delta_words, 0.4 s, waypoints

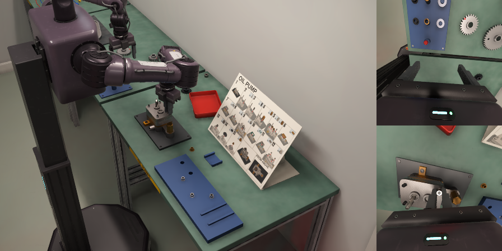R -91 1172 1536, 0 100 0, 73 0 -68, 12. L -317 1085 1839, 0 100 0, 87 0 49, 98. Base. Camera 1256, 0 63 77, 100 0 0

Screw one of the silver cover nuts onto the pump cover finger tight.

R left 1 up 1 cw 7 open 11 L right 0 cw 1 B500500500
